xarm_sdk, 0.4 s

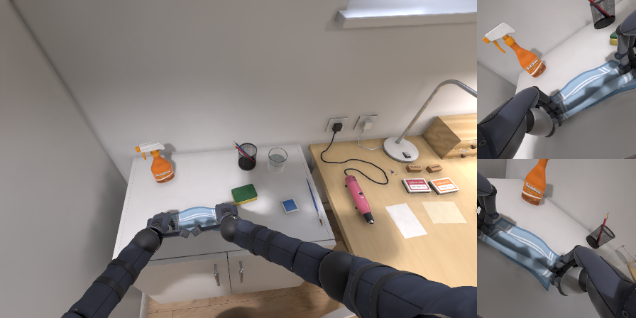R 512 14 789, 3 9 -100, 100 5 3, 0, tips 16 44 123, 21 57 126, 4 54 124, -12 53 121, -27 55 109. L 501 193 789, 4 -7 -100, -100 -7 -3, 0, tips 16 -44 122, 21 -58 125, 4 -55 124, -12 -54 121, -27 -55 109. Camera 126 -9 1629, 63 -7 -77, -11 -99 0
right.set_servo_cartesian([511.8, 13.6, 788.8, 178.3, -5.0, 93.2])
right.set_gripper_position(0)
right.move_thumb(16.5, 43.7, 122.5)
right.move_index(21.4, 57.0, 125.8)
right.move_middle(3.7, 54.2, 124.4)
right.move_ring(-12.2, 52.8, 121.5)
right.move_little(-27.3, 54.8, 109.3)
left.set_servo_cartesian([500.8, 193.2, 788.6, -178.2, -4.4, -86.3])
left.set_gripper_position(0)
left.move_thumb(16.4, -43.8, 122.3)
left.move_index(21.1, -57.6, 125.5)
left.move_middle(4.3, -55.4, 124.5)
left.move_ring(-12.3, -53.5, 121.5)
left.move_little(-27.5, -55.3, 109.3)

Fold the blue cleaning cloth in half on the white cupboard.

right.set_servo_cartesian([512.1, 13.6, 790.9, 178.3, -5.0, 93.1])
right.set_gripper_position(147)
right.move_thumb(15.0, 31.2, 123.9)
right.move_index(20.7, 61.9, 125.5)
right.move_middle(3.7, 62.7, 124.8)
right.move_ring(-12.1, 63.1, 121.4)
right.move_little(-27.3, 65.2, 109.3)
left.set_servo_cartesian([501.0, 193.2, 790.7, -178.2, -4.4, -86.3])
left.set_gripper_position(153)
left.move_thumb(15.0, -31.1, 124.8)
left.move_index(20.9, -63.2, 125.1)
left.move_middle(4.3, -62.4, 125.2)
left.move_ring(-12.6, -63.6, 121.4)
left.move_little(-27.5, -64.9, 109.3)
